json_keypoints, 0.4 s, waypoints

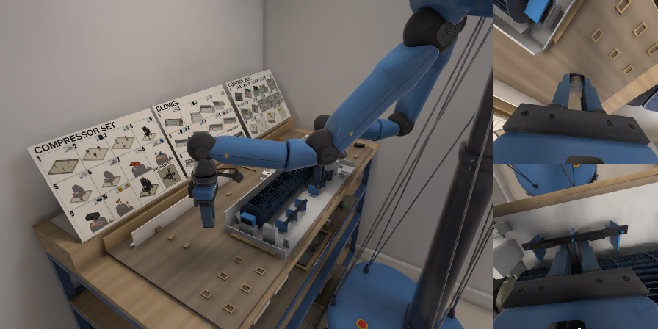R 360 86 55, 0 0 -100, 1 100 0, 24. L 489 589 130, 0 0 -100, -49 87 0, 25. Base. Camera -3 1102 666, 51 -73 -46, -83 -56 -2
{"right": {"points": [359.7, 85.6, 175.5, 359.5, 63.9, 55.4, 359.8, 107.8, 55.5]}, "left": {"points": [488.9, 588.7, 250.3, 478.1, 608.0, 130.2, 500.1, 569.2, 130.3]}, "base": [0.0, 0.0, 0.000]}

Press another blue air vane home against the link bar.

{"right": {"points": [360.3, 85.7, 174.1, 359.7, 76.2, 54.1, 359.9, 96.2, 54.2]}, "left": {"points": [488.6, 587.8, 249.9, 484.6, 597.5, 129.9, 494.5, 580.1, 129.9]}, "base": [0.0, 0.6, 0.001]}
